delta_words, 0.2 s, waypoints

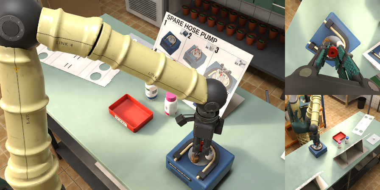R 145 801 512, 1 100 0, 34 0 94, 26. Camera 956, -4 74 67, 100 5 0

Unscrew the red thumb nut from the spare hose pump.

R right 0 tipaway 0 close 9
